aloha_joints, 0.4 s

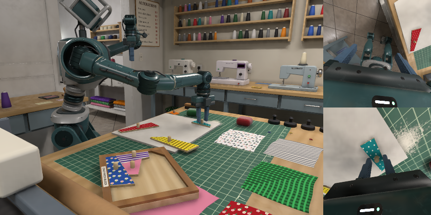R joints 69 27 -64 56 -115 92 100, 602 -246 878, 1 0 -100, 97 25 1, 33. L joints 108 27 -66 120 -58 108 -79, 279 74 1171, 0 0 -100, 0 -100 0, 110. Torso joints 403. Base. Camera 202 -1263 1201, 18 95 -24, 98 -19 -1
[1.892, 0.472, -1.154, 2.088, -1.018, 1.885, -1.373, 1.00, 1.197, 0.466, -1.109, 0.974, -2.010, 1.600, 1.743, 0.30, 0.403, 0.000, 0.000, 0.000]

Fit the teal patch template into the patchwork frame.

[1.892, 0.472, -1.154, 2.088, -1.018, 1.885, -1.374, 1.00, 1.184, 0.463, -1.113, 0.965, -2.014, 1.582, 1.738, 0.30, 0.403, 0.000, 0.000, 0.000]
